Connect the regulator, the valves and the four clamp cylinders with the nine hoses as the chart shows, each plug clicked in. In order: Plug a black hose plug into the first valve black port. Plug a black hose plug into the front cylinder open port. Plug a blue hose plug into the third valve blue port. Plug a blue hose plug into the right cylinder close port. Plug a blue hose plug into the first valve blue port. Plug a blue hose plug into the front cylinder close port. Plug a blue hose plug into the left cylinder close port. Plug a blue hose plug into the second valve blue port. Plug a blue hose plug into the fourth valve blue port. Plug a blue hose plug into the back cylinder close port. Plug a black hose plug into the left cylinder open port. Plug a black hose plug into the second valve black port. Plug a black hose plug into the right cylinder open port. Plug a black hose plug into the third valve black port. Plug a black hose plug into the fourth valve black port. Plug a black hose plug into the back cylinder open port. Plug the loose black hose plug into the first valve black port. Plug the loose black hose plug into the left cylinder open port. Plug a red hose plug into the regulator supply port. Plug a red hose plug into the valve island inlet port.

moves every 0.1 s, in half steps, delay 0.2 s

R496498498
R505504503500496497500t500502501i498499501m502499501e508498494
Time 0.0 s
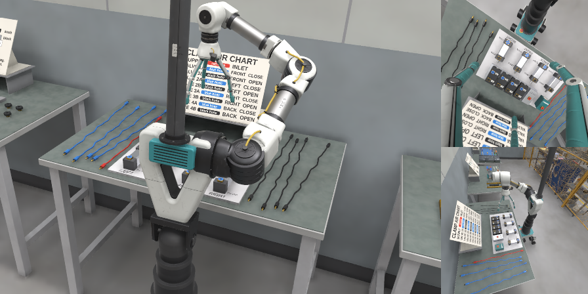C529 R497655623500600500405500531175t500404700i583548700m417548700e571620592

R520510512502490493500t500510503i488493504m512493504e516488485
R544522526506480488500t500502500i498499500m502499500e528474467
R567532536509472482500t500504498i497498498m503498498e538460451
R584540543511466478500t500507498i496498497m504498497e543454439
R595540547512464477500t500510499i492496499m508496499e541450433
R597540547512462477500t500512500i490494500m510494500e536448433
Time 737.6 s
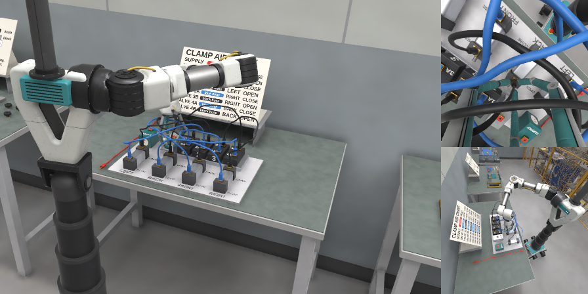C529 R461716637500600500401500517021t500482699i514508699m485509699e523614580

R490458503
R487450503
R486442501m500501501e497472500
R486436501
R486430501m501502501
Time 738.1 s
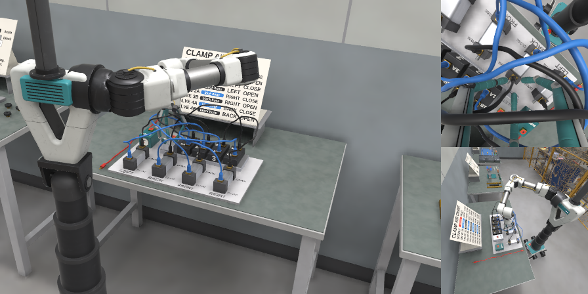C529 R460708637499600500402499517036t500476699i521512699m478511699e523611579

R483422501m500504500
R482414499i504502501m500505500
R482404499i507503501m499506500
R479392496i510505501m498507500
R477380493t500498501i513507501m498508500
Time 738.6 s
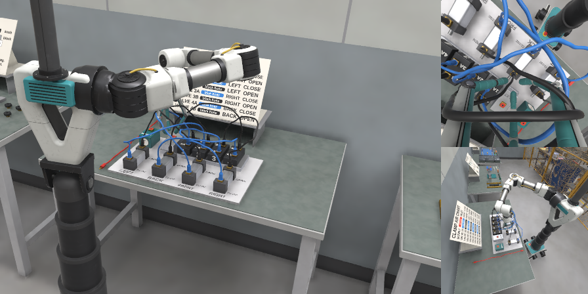C529 R461700639498600496402499518028t500477699i515509699m480508700e522607580

R468364490t500497501i516509501m497509500
R487492484502500499500t500501501i515508502m500508501
Ri518510502
Ri515512501m497512501
Rt500501499i509509500m499500500
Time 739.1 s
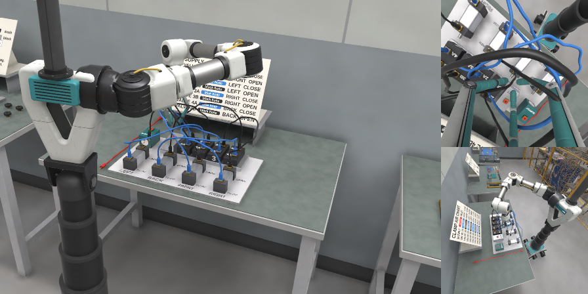C529 R463692640498600493402499519023t500477700i513504699m484505699e522604579

Ri506508500m500496499
Ri501504500m501495499
Ri497500500m501497500
Ri492495500
Ri492494499m500499500
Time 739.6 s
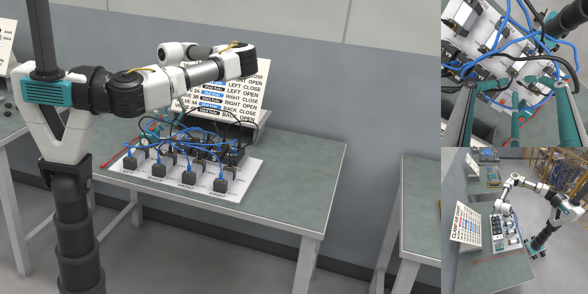C529 R460695639499600495402500519037t500479699i527517700m482512699e522606580

hold
hold
Ri499499500
hold
hold
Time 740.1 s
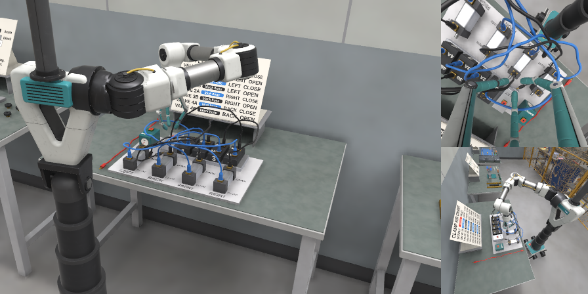C529 R461695639499600495402500519029t500479699i519511699m482510699e522606580

hold
hold
hold
hold
hold
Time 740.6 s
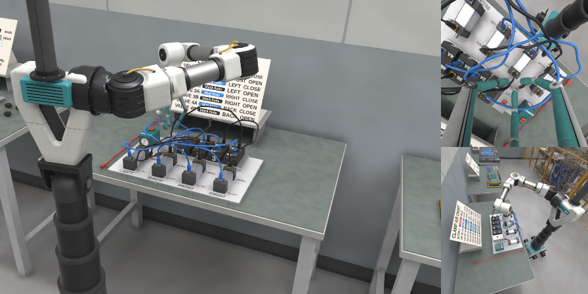C529 R461695639499600495402500519029t500479699i518511699m482510699e522606580

hold
R496492498t500498500i502501500m498501500
R493484498
R489474499
R483466498
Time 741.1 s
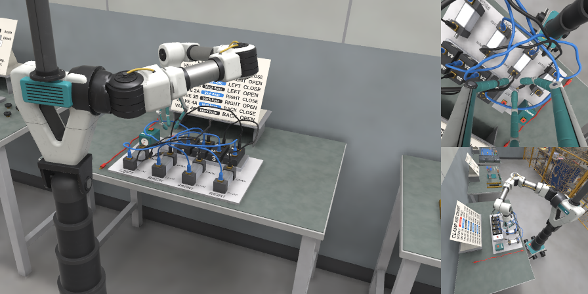C529 R461695639499600495402500519029t500479699i518511699m482510699e522606580

R482460497
R481454495e497478500
R479452496e496476501
R475454497502496499500
R469456500503490500500t500505499i495497499m506497499
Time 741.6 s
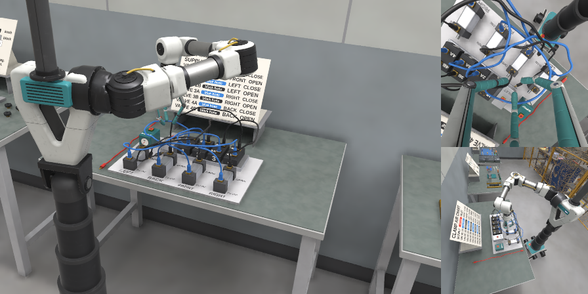C529 R459689639499600495402500519033t500477699i520512699m480511699e521604581

R463456505504482499500t500502500i499499500m501499500
R454454507506474501500t500503499i497498499m504498499
R447456507507470499500t500498501i501501501m498501501
R451462506506472501500
R461472503504478499500
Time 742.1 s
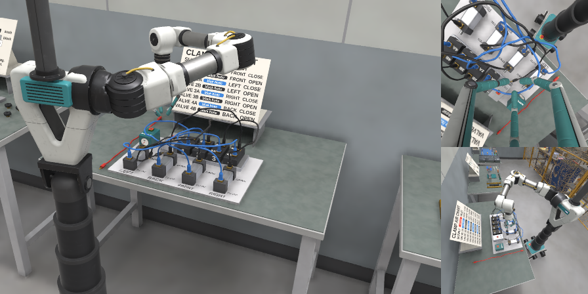C529 R453680639500600497401500511026t500480699i517510699m483510699e519599583

R477482500503486500500
R487490500
hold
hold
hold
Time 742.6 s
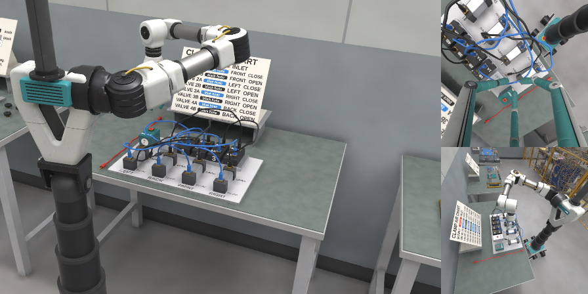C529 R446675641500600500400500496029t500479700i518511700m482511700e516597586

R493498501499492498500t500501500i500499500
R490500503500484497500
R481500508500470497500
R476502512500462497500i499500500m501500500
R473502514500456497500
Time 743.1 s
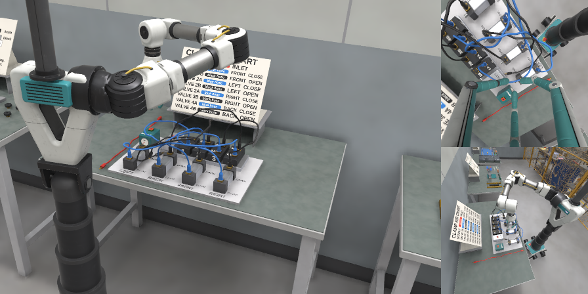C529 R445675641500600500400500492029t500479700i518510700m482511700e515597587

R473504514500452497500
R472504513502452499500
R470504511502452499500m500499500e483500517
R469502512502452499500
R469500512500452497500
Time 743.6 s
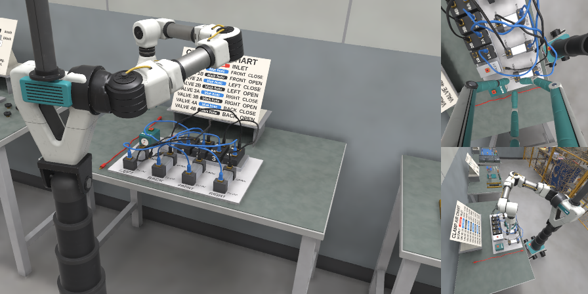C529 R440676644502600500408502460028t500480700i518510700m483510700e511597592

R467500514500452497500
R470502514500452497500t500501500i499499500m501500500
R470504514502452499500
R469504512502452499500
R469502512502452499500
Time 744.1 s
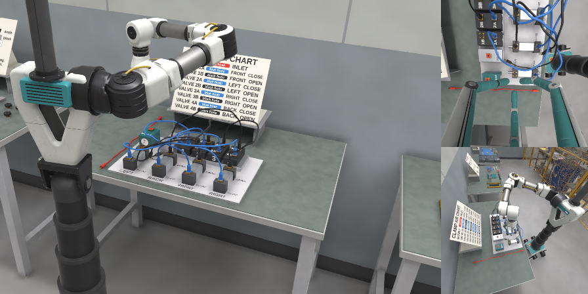C529 R434677648503600501427503431026t500480700i517510700m483510700e506597596

R470502511500452497500
R473506511502452496500
R475510510502452496500
R479516509502452496500
R483520508501452494500
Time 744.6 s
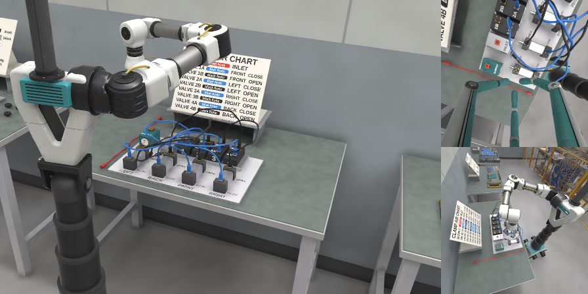C529 R429678650504600503455504411026t500481700i517509700m483510700e501598600

R487526506501452494500
R487528506501454494500
R487532503501454494500e489510509
R485532504501454494500
R485532504501452494500
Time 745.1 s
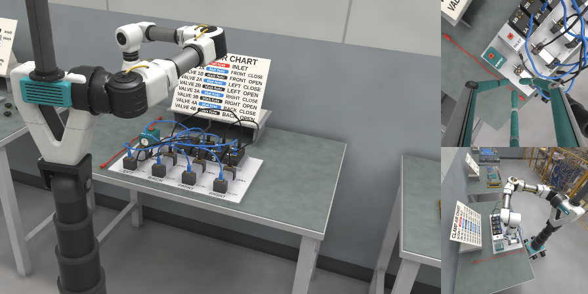C529 R427683652506600505485506401026t500481700i517509700m483510700e498601603

R485530504501452494500
R487532503501452494500
R490536500499454493500
R497544500499458493500
R506552498501464494500
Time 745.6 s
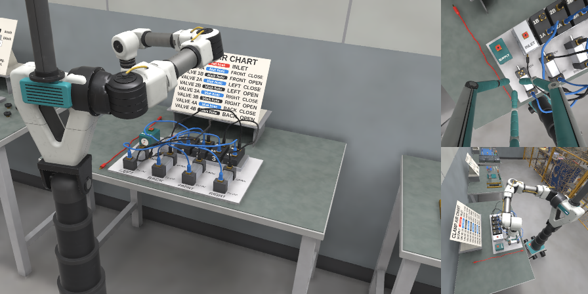C529 R424689654508599507518506402026t500481700i517509700m483510700e495603606

R512560498501470494500
R516566497501474494500
R517566496501476494500
R519566495501478494500
R522558492500482497500
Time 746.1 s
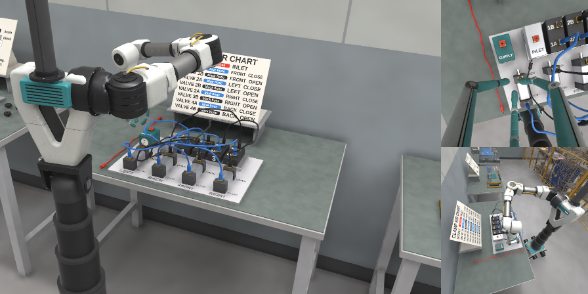C529 R426702654511599509545504411026t500481700i517509700m483510700e494608607

R528550490500488497500
R531542488
R538534487
R541530487e532510476
R542528489e531508478
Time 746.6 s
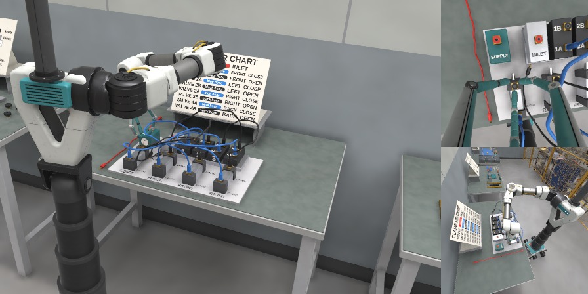C529 R431713653512599510554503416026t500481700i517509700m483510700e497614605

R542528492
R539530491
R536526494i501501500
R532524495
R522520495
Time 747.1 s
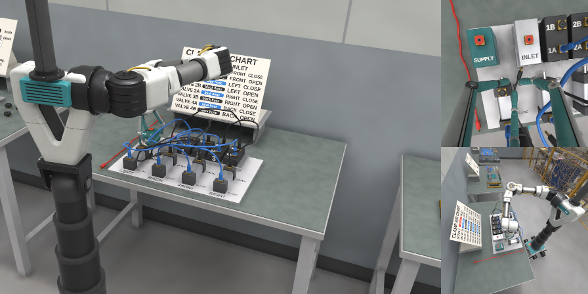C529 R440719651512599510554503416025t500481700i516509700m483510700e503616601

R515514496
hold
R503502497
hold
hold
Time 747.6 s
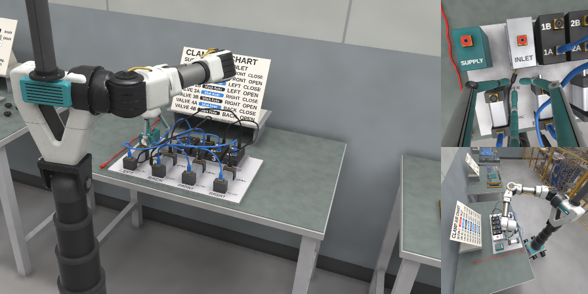C529 R445724650512599510554502416026t500481700i517510700m483510700e506618599

hold
hold
hold
hold
hold
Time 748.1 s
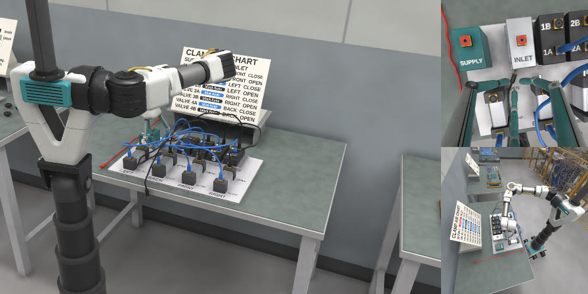C529 R445724650512599510554502416026t500481700i517510700m483510700e506618599

hold
hold
R499504498
R500512500
R501522502
R503528503
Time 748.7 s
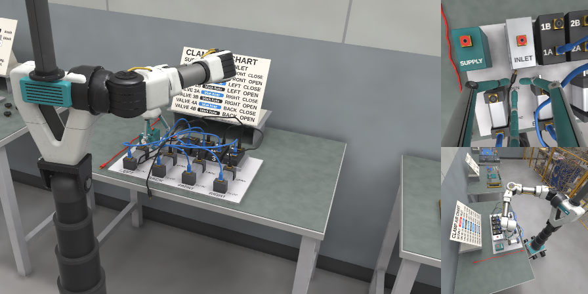C529 R445724650512599510554503416026t500481700i517510700m483510700e506618599

R503532503
R501532502
R500528500
R500524500
R500522500
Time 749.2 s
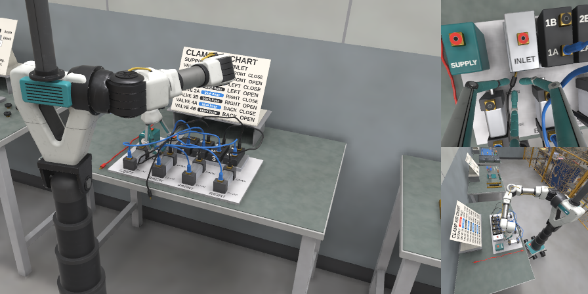C529 R446730651512599510554502416026t500481700i517510700m483510700e505621599

R500522500
R499518498
R499512498
hold
R499504498m499500500
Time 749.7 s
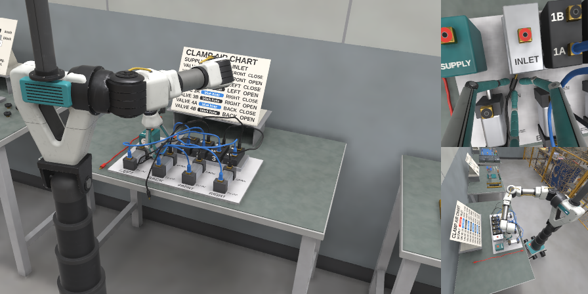C529 R447735651512599510554502416026t500481700i517510700m483510700e504624600

Rt500503499i497498499m502498499
Rt500507498i492495497m507495498
Rt500514496i484491494m516490495
Rt500521492i475485489m526485489
Rt500527489i470482485m531481484
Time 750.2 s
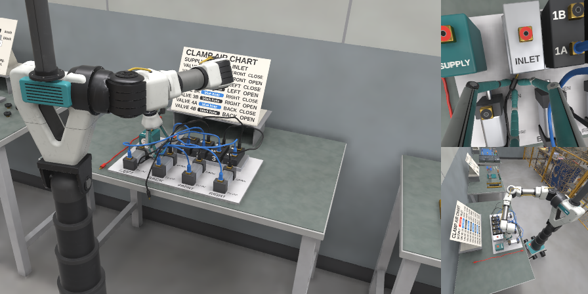C529 R446736651512599510554503416018t500484699i513507698m487508698e504625600

Rt500528488i475482486m526480485
Rt500527489i476482487m524481486
Rt500526490i477483488m523482487
hold
hold
R499488498t500525490i479484488m522482488
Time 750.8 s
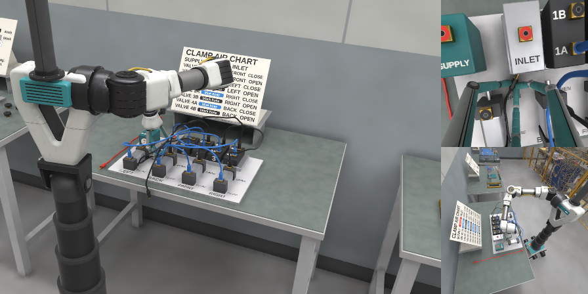C529 R446736651512599510554503416007t500486698i504506696m496507696e504625600

R496480498t500524491i479484489
R496464498m521483489
R495454497
R493446498e509470495
R490444500500498500500t500523492i480485490m520483489e507468497
R483444501497494500500e498470501
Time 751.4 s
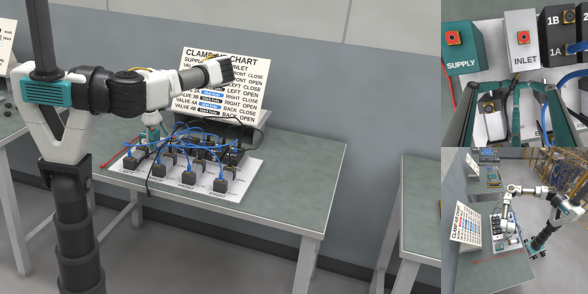C529 R446732651512599510554503416007t500486698i504506696m496507696e505623599

R476444502496486498500i481485490m519484490
R464444503495476497500t500522492i482486491
R454444504493468495500t500521492i483486491m517485490
R448440506491460495500t500521493i484487492m517485491
R445436506489456493500t500520493m516486491
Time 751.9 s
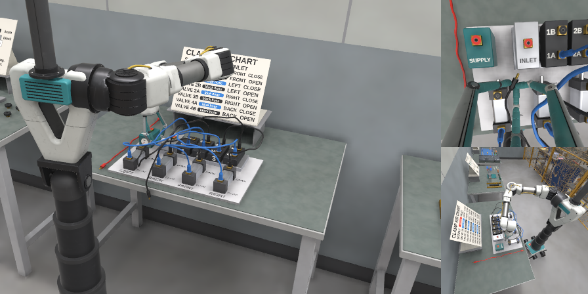C529 R442720652512599510561500421007t500486698i504506696m496507697e504616600

R447436504488454494500m516486492
R450436505491454495500i485487492m515486492
R456440500490454498500
R459444494492454499500t500519493i486488493
R464446488492454499500
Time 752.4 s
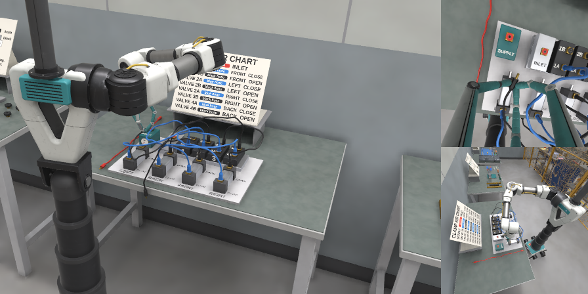C529 R432707653513599506582493443007t500486698i504506696m496507697e497610606

R469448484493454501500m514487492
R470446485491454502500
R470444488491454502500
R470446488491454502500m515486492
R470446488491454502500
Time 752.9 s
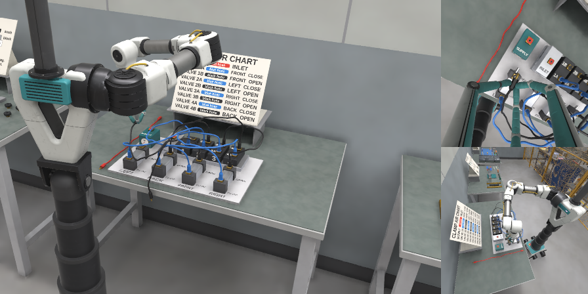C529 R425697651511599505596491474007t500486698i504506696m496507697e494606607

R470448488491454502500
R472450487491454502500
R472454481493454501500e493478498
R474458477494456502500
R482470478497468500500
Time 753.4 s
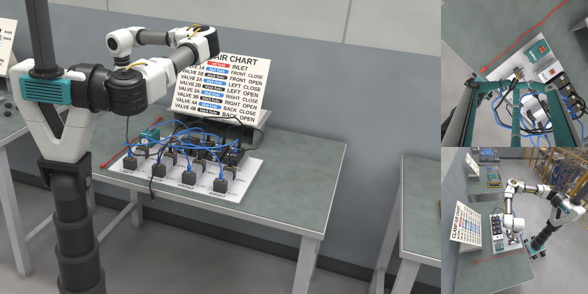C529 R420687649509600502600491504007t500486698i504506696m496507697e492602608

hold
hold
hold
hold
hold
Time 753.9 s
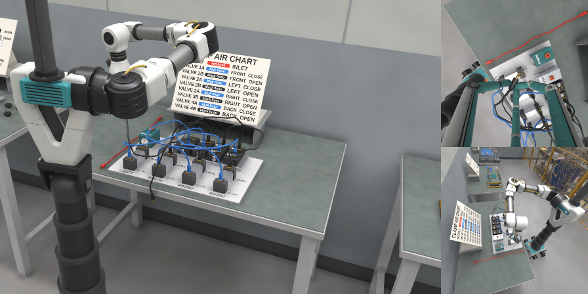C529 R417682646508600502597492524007t500486698i504507696m496507697e491598607

hold
hold
hold
hold
hold
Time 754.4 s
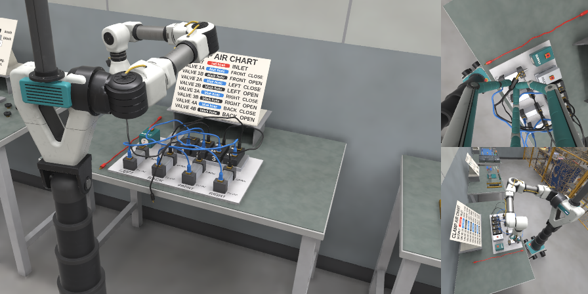C529 R417682646508600502597492524007t500486698i504507696m496507697e491599607

hold
hold
hold
R497498497500498500500
hold
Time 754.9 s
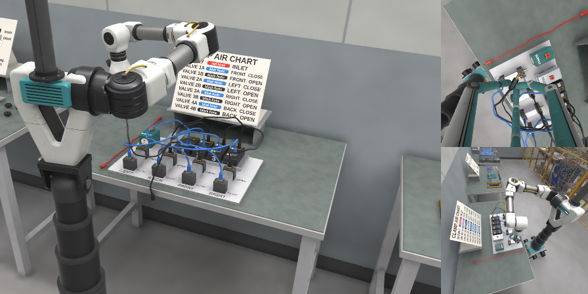C529 R417682646508600502597492524007t500486698i504507696m496507697e491599607

hold
R497498500500500500500
hold
hold
hold
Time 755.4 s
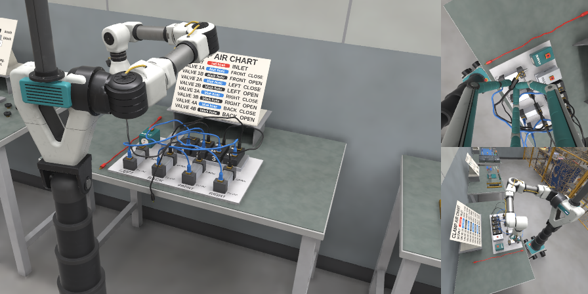C529 R417682646508600502597492525007t500486698i504507696m496507697e491599607

hold
hold
hold
hold
hold
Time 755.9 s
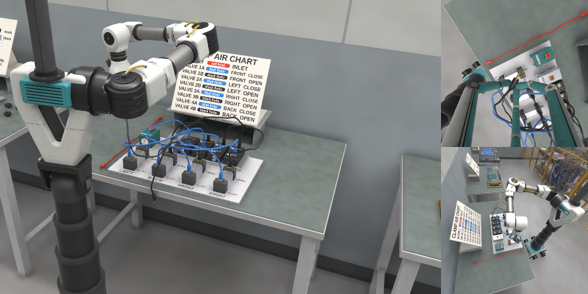C529 R417682646508600502597492525007t500486698i504507696m496507697e491599607

hold
Rt500519494i487487493
hold
hold
Rt500518494m514487493
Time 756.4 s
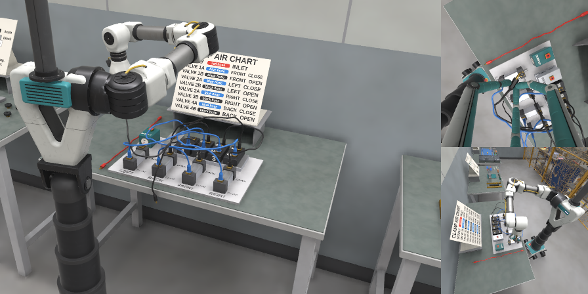C529 R417682646508600502597492525007t500486698i504507696m496507697e491599607

Ri488487494m513488493
hold
Rt500517494i489488494m512489494
hold
Rt500516495i490489495m511489495
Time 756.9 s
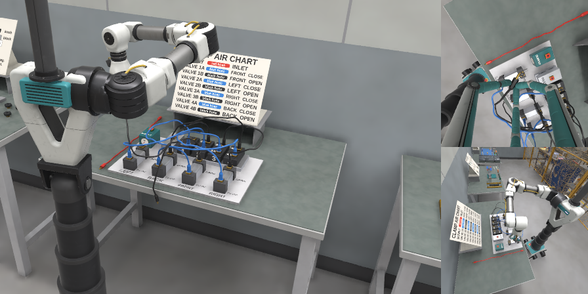C529 R417682646508600502597492525007t500485699i504506696m496507697e491599607

hold
hold
hold
Rt500515495i491490496m510490495
Ri492490496m509490495
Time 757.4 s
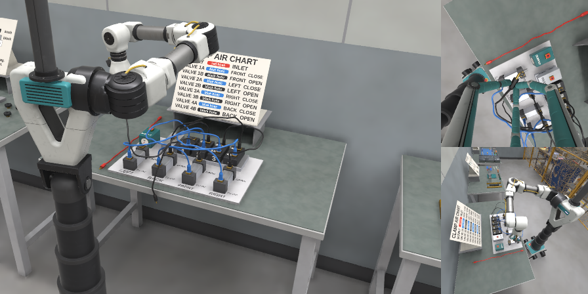C529 R417682646508600502597492525007t500485699i504506697m496507697e491599607

Rt500514495m508491495
Rt500514496i493490496
Rm508491496
hold
Ri493491496
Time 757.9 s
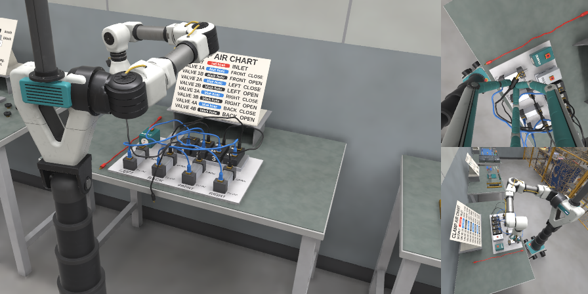C529 R417682646508600502597492525008t500485699i504506697m496507697e491599607

hold
Rt500513496i494492497m506492497
Rt500512496i495492497
Rm505492497
hold
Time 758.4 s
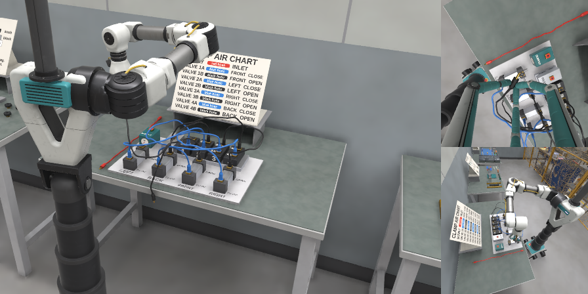C529 R417682646508600502597492525008t500485699i505506697m496507697e491599607

Rm505493497
hold
Rt500510497i495494498m506493497
Rt500509497i496495498m505493497
Rt500507498i498496499m503495498
